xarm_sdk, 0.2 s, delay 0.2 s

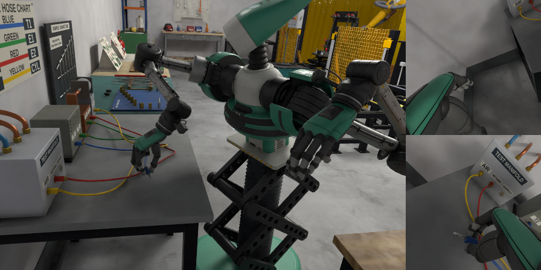R 461 -37 50, 1 -1 -100, 98 -22 1, 10, tips 15 33 125, 25 57 125, 8 59 125, -10 43 56, -22 42 51. L 261 402 233, 0 0 -100, -100 0 0, 96, tips 15 12 123, 21 -106 124, 4 -106 125, -13 -107 122, -28 -104 102. Base. Camera 775 761 520, -51 -78 -38, -85 53 5
right.set_servo_cartesian([460.7, -37.5, 50.4, 179.6, 0.5, 77.6])
right.set_gripper_position(86)
right.move_thumb(14.8, 33.1, 124.7)
right.move_index(24.7, 57.0, 125.4)
right.move_middle(7.5, 58.6, 125.2)
right.move_ring(-9.7, 43.3, 55.6)
right.move_little(-22.1, 42.0, 50.5)
left.set_servo_cartesian([261.0, 401.7, 232.5, 180.0, 0.0, -89.9])
left.set_gripper_position(850)
left.move_thumb(15.0, 12.0, 123.1)
left.move_index(21.1, -105.7, 124.2)
left.move_middle(4.0, -106.2, 125.3)
left.move_ring(-12.6, -106.9, 121.5)
left.move_little(-28.1, -104.4, 102.2)
base.move(0.0, 0.0, 0.0)

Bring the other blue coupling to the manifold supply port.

right.set_servo_cartesian([481.3, -41.9, 71.3, 180.9, -2.1, 64.5])
right.set_gripper_position(0)
right.move_thumb(18.9, 64.5, 111.1)
right.move_index(20.7, 41.8, 119.1)
right.move_middle(5.6, 44.6, 118.2)
right.move_ring(-9.8, 42.6, 56.0)
right.move_little(-21.8, 42.1, 50.4)
left.set_servo_cartesian([260.8, 401.8, 232.5, 180.0, 0.0, -89.9])
